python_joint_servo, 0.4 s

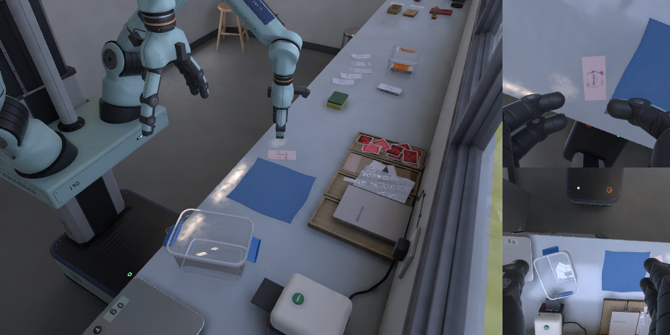R joints -34 25 -3 81 -48 103 -88, 530 -45 365, 0 0 -100, 0 100 0, 152, tips 0 -92 177, 15 90 178, -15 90 178. L joints 0 34 -7 90 -39 65 104, 625 330 107, -1 2 -100, 44 -90 -3, 51, tips 0 38 161, 15 -35 161, -15 -35 161. Torso joints 462. Camera 1009 -528 773, -37 64 -67, 87 50 0
right.servo_j([-0.595, 0.436, -0.046, 1.407, -0.839, 1.800, -1.531])
right.gripper.move(0.152)
right.move_thumb(0.000, -0.092, 0.177)
right.move_index(0.015, 0.090, 0.178)
right.move_middle(-0.015, 0.090, 0.178)
left.servo_j([0.009, 0.598, -0.121, 1.578, -0.684, 1.142, 1.818])
left.gripper.move(0.051)
left.move_thumb(0.000, 0.038, 0.161)
left.move_index(0.015, -0.035, 0.161)
left.move_middle(-0.015, -0.035, 0.161)
torso.move(0.462)

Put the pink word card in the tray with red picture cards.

left.servo_j([0.010, 0.680, -0.131, 1.604, -0.657, 1.016, 1.899])
left.gripper.move(0.050)
left.move_thumb(0.000, 0.037, 0.161)
left.move_index(0.015, -0.035, 0.162)
left.move_middle(-0.015, -0.035, 0.162)
